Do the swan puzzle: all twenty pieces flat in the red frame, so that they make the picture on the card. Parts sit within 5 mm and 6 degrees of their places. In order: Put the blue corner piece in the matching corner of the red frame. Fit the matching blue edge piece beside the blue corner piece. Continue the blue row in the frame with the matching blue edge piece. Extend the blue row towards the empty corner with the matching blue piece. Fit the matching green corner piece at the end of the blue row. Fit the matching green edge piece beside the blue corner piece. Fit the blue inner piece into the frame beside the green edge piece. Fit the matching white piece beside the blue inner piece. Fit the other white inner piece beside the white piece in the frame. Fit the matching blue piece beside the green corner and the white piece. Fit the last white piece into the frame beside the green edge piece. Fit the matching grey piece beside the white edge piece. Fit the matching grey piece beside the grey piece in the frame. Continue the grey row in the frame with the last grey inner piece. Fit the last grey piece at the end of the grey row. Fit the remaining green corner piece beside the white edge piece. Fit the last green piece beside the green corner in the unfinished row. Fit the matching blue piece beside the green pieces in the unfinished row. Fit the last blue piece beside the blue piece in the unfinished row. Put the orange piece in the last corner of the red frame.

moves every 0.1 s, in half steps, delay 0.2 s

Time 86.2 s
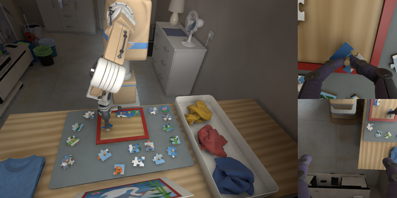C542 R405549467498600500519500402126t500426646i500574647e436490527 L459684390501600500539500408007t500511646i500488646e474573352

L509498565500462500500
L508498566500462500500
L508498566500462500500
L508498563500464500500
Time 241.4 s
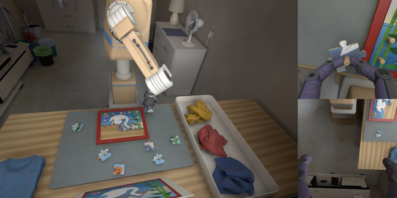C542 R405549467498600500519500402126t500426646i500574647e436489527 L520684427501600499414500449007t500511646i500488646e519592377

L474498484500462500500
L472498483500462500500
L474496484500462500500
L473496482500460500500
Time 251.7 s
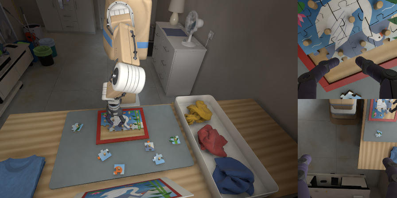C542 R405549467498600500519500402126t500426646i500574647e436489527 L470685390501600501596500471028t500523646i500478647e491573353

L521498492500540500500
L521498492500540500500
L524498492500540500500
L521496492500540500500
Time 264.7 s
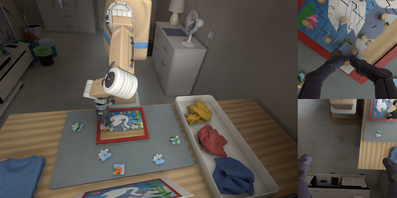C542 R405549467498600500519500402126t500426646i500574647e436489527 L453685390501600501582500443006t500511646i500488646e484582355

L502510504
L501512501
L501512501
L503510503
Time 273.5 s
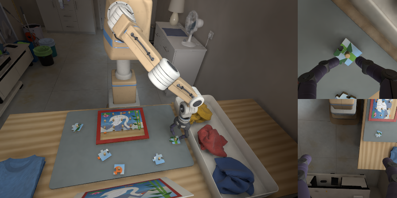C542 R405549467498600500519500402126t500426646i500574647e436489527 L561687377501600501581500442028t500523646i500478647e522579370

L500520503
L499516501
L499510501
L500504503500500500500
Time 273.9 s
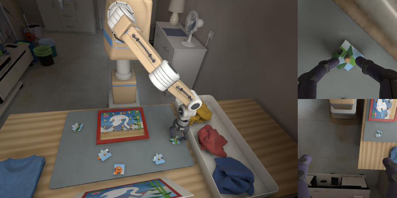C542 R405549467498600500519500402126t500426646i500574647e436489527 L561693377501600501581500441028t500523646i500478647e523582373

L500500500
L500498500
hold
hold
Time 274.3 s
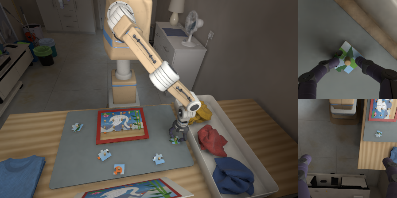C542 R405549467498600500519500402126t500426646i500574647e436489527 L560694376500600501581500441028t500523646i500478647e523583374

L499498501
L497500503t500495500i500505500
hold
L499500501t500495500i500505500
L499498501t500495500i500505500
Lt500495500i500505500
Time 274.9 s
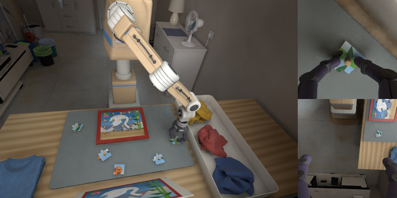C542 R405549467498600500519500402126t500426646i500574647e436489527 L560695377501600501581500441020t500518646i500482647e523583374

Lt500495500i500505500
Lt500495500i500505500
Lt500497500i500505500
Lt500497499i500505498
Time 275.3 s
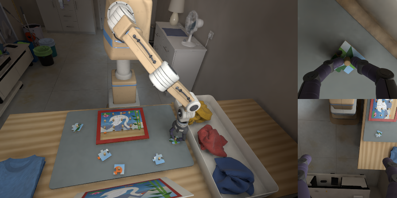C542 R405549467498600500519500402126t500426646i500574647e436489527 L560695377501600501581500441009t500512647i500487647e523583374

Lt500494497i500509496
Lt500491495i500513493
Li500513494
Lt500491496
Li500513495
hold
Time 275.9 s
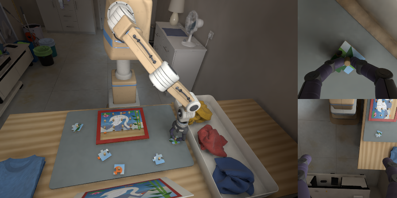C542 R405549467498600500519500402126t500426646i500574647e436489527 L560695377501600501581500441007t500512646i500488646e523583374

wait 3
L499496501
hold
hold
L499486501
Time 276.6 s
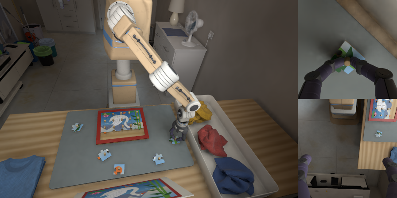C542 R405549467498600500519500402126t500426646i500574647e436489527 L560695376501600501581500441007t500512646i500488646e523583374

L499474501
L500462500
L499456501
L492458503
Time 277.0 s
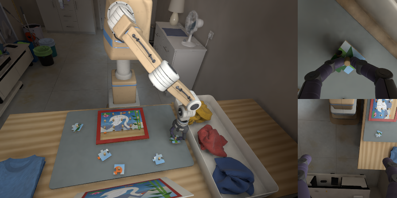C542 R405549467498600500519500402126t500426646i500574647e436489527 L560690376501600501581500441007t500512646i500488646e522580371

L482468505
L466480508
L454492510e469494475
L440498513
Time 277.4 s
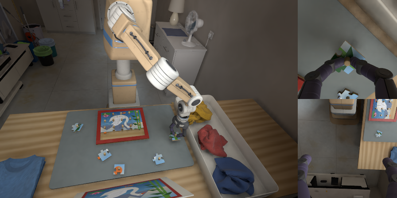C542 R405549467498600500519500402126t500426646i500574647e436489527 L556684377501600501581500441007t500512646i500488646e519575366

L431498514500498500500
L427498515
L427498518
L427498518501498501500
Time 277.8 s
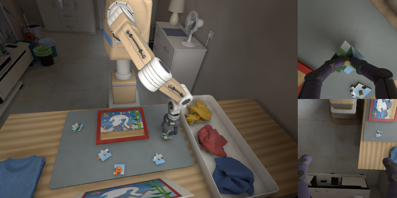C542 R405549467498600500519500402126t500426646i500574647e436489527 L543684379501600500582499442007t500512646i500488646e511573360

L429498517
L427498515
L429498517
L429498517500498500500
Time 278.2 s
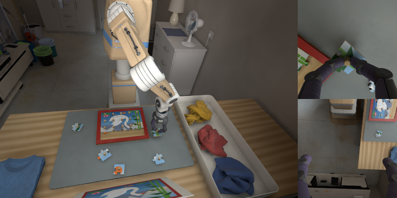C542 R405549467498600500519500402126t500426646i500574647e436489527 L527684383501600501582500443007t500512646i500488646e505570356

L432496517
L437496513
L444498512
L462500509
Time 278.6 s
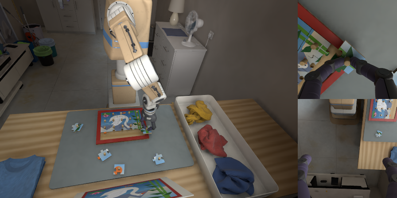C542 R405549467498600500519500402126t500426646i500574647e436489527 L513684386501600500583500444007t500511646i500488646e500568354

L478502507
L490504505501498501500
L497508503
L500510503
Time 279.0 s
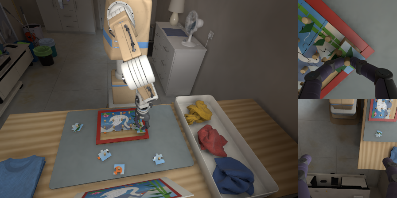C542 R405549467498600500519500402126t500426646i500574647e436489527 L507685387501600501583500444007t500511646i500488646e499568354

L500512503
L501512501
L503512503
L503510503
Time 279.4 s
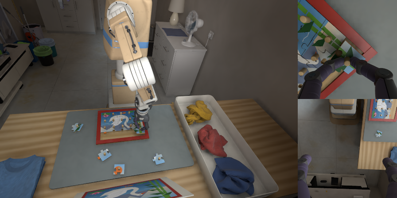C542 R405549467498600500519500402126t500426646i500574647e436489527 L506688387500600501583500444007t500511646i500488646e499569354

L501508501
L501504501
L503502503
L503500503
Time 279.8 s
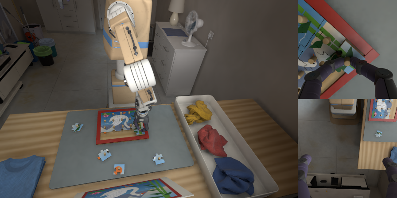C542 R405549467498600500519500402126t500426646i500574647e436489527 L506690387500600501583500444007t500511646i500488646e500572355

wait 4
L503498503
hold
hold
hold
L503498503499500501500
L503498503499502504500
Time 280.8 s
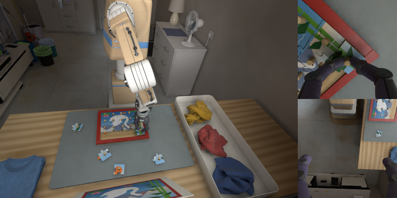C542 R405549467498600500519500402126t500426646i500574647e436489527 L507691387500600501583500444007t500511646i500488646e500572355

hold
L501500501
L499500501
hold
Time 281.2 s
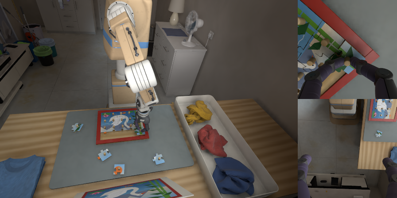C542 R405549467498600500519500402126t500426646i500574647e436489527 L507691387499600501583502444007t500511646i500488646e501573356

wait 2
L501496501500498500500
L501498501
L501500501
L501502501
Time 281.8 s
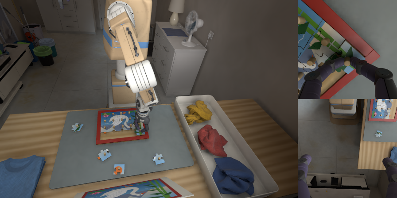C542 R405549467498600500519500402126t500426646i500574647e436489527 L507691387499600501583502444007t500511646i500488646e501573356

L502502504
L502502504
hold
hold
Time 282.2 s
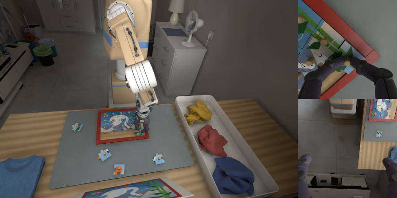C542 R405549467498600500519500402126t500426646i500574647e436489527 L507692387499600501583502444007t500511646i500488646e501573356

hold
L500498503
L500500503
L501502501
L501502501
hold
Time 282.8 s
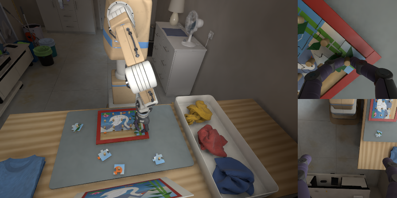C542 R405549467498600500519500402126t500426646i500574647e436489527 L507693387499600501583502444007t500511646i500488646e501574356

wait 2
Lt500496499i500507498
Lt500500499i500501500
Lt500502500i500498500
Lt500504500i500496500
Lt500509500i500490499
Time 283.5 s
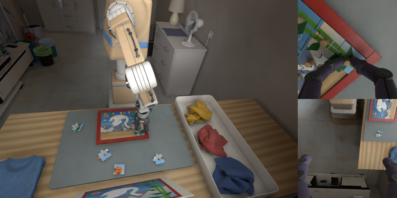C542 R405549467498600500519500402126t500426646i500574647e436489527 L507693387499600501583502444009t500513646i500487647e501574356

Lt500511500i500491500
Lt500510500
Lt500507500i500498500
L503496503
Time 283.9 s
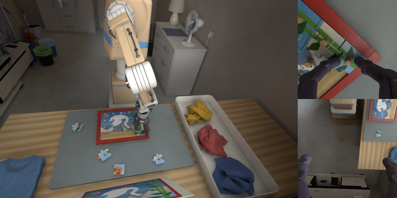C542 R405549467498600500519500402126t500426646i500574647e436489527 L507693387499600501583502444029t500524646i500478646e501574356

L503494503t500500501
L501490501t500497500
L500482503t500496500
L502474504
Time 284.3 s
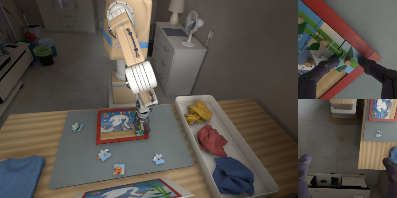C542 R405549467498600500519500402126t500426646i500574647e436489527 L507693387499600501583502444032t500526646i500478646e501574356

L503468503
L501470501
L501476501
L501484501
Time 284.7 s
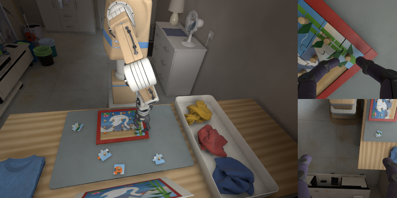C542 R405549467498600500519500402126t500426646i500574647e436489527 L507687387499600501583502444028t500523646i500478646e500570355

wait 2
L500498503
hold
L496498502
L489498503500496500500
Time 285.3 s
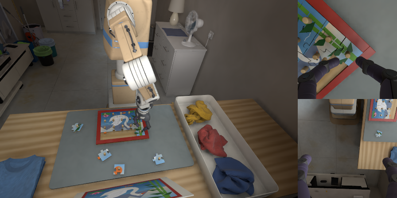C542 R405549467498600500519500402126t500426646i500574647e436489527 L507685387499600501583502444028t500523646i500478646e499568354

L473496503500492500500
L456496504500486500500
L441496503500482500500
L428498505500478500500
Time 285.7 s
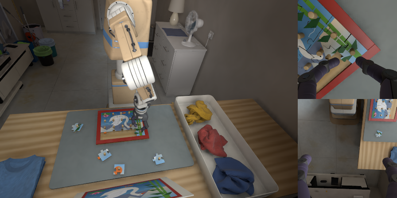C542 R405549467498600500519500402126t500426646i500574647e436489527 L501685387499600501586502449028t500523646i500478646e498568353

L422498506500478500500
L418498507501476499500
L420498506501476499500
L418498507500476500500
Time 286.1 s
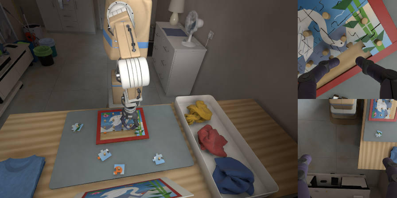C542 R405549467498600500519500402126t500426646i500574647e436489527 L485685388499600501593502464028t500523646i500478646e494568353

L417496506500476500500
L418496507501476499500
L420496506501476499500
L420496506500476500500
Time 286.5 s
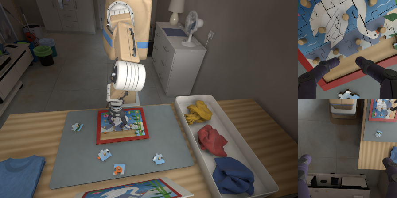C542 R405549467498600500519500402126t500426646i500574647e436489527 L467685389498600501598502481028t500523646i500478646e490573353

L420496506499476499500
L420496506500476497500
L421496507500478497500e450542517
L421498507499478499500
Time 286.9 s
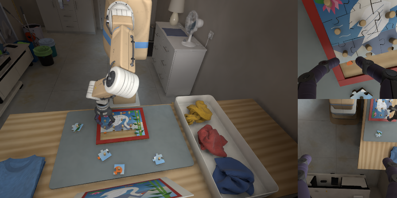C542 R405549467498600500519500402126t500426646i500574647e436489527 L449685389499600501600501498028t500523646i500478646e483582356

L418498505499476499500
L422496506500476500500
L421496507500476500500
L421498507499476499500
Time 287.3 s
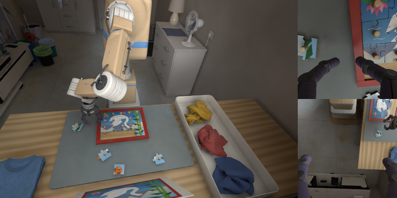C542 R405549467498600500519500402126t500426646i500574647e436488527 L432685390499600501599501515028t500523646i500478646e472590360

L422498506499478499500
L434496505500482500500
L448498504500484500500e451504515
L465502503500488500500
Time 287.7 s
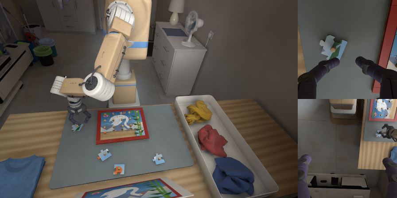C542 R405549467498600500519500402126t500426646i500574647e436488527 L416685391500600501595500531028t500523646i500478646e460595366

L482508502
L495512503499498501500
L500518503
L504520501
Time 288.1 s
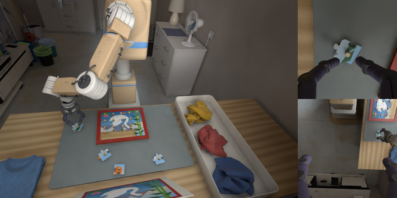C542 R405549467498600500519500402126t500426646i500574647e436489527 L411687391500600501593500536028t500523646i500478646e455596368

L504522501
L501520501
L501516501
L500508503
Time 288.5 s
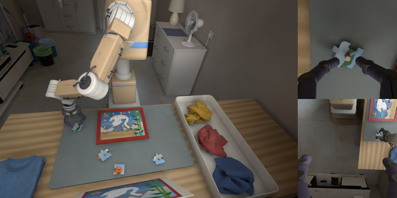C542 R405549467498600500519500402126t500426646i500574647e436489527 L411692391500600501593500536028t500523646i500478646e456598370

L502504504
hold
hold
L501496501
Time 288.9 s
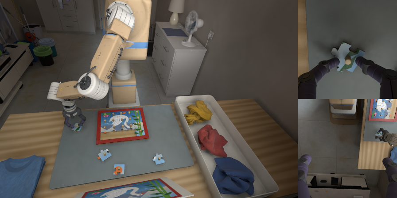C542 R405549467498600500519500402126t500426646i500574647e436489527 L411694391500600501593500536028t500523646i500478646e456599370

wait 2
L501498501
L501500501t500496500i500504500
hold
Lt500496500i500504500
L500498503t500496500i500504500
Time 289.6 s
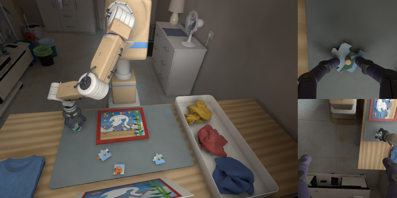C542 R405549467498600500519500402126t500426646i500574647e436489527 L411695391500600501593500536023t500520646i500481646e456599370

Lt500496500i500504500
Lt500496500i500504500
Lt500496500i500504500
Lt500496500i500504500
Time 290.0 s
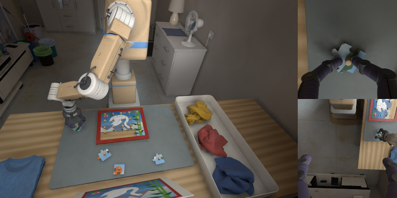C542 R405549467498600500519500402126t500426646i500574647e436489527 L411695391500600501593500536014t500515646i500485646e455599371

Lt500496500i500504500
Lt500499500i500501500
Lt500497499i500505498
Lt500494497i500510496
Lt500492496i500513494
Li500512495
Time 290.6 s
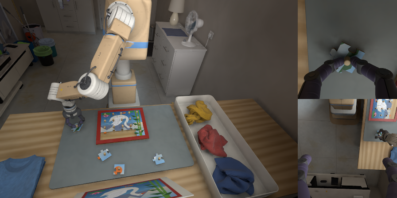C542 R405549467498600500519500402126t500426646i500574647e436489527 L411695391500600501593500536009t500513646i500487647e455599371

L503496503t500492497i500512495
hold
hold
hold
L501486501
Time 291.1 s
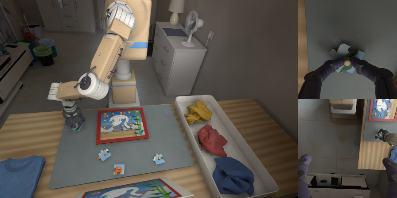C542 R405549467498600500519500402126t500426646i500574647e436489527 L411695391500600501593500536007t500512646i500488646e456599371

L501474501e494486492
L501462501
L503456503
L511458502500504500500
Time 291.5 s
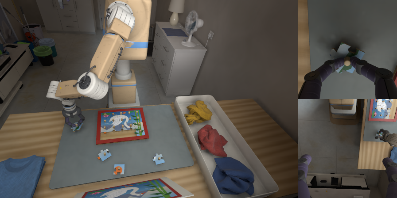C542 R405549467498600500519500402126t500426646i500574647e436489527 L411690391499600501593500536007t500512646i500488646e455597369

L520468502500508500500
L535482499499514499500
L554492497500522497500
L568496496501528499500
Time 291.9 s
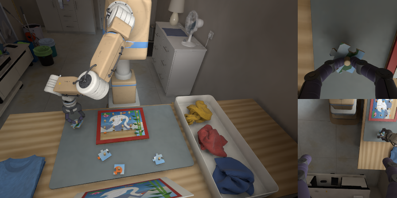C542 R405549467498600500519500402126t500426646i500574647e436489527 L415684391499600501595501531007t500512646i500488646e458594365

L575498494500532500500
L578498494500534500500
L579496496500534500500
L579496496500534500500
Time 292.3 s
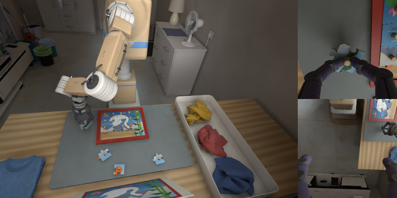C542 R405549467498600500519500402126t500426646i500574647e436489527 L430684389500600500600500508007t500512646i500488646e469589360

L580498494500534500500
L579498496501532499500
L582496495501534499500
L579496496501534501500
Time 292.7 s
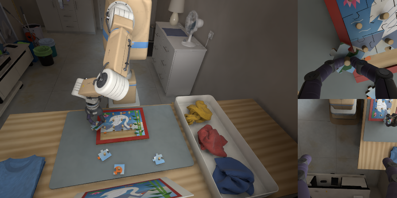C542 R405549467498600500519500402126t500426646i500574647e436489527 L447684388501600500599500484007t500512646i500488646e479582355

L582498495501534501500
L580498494500534500500
L578498494500534500500
L579498496500534500500
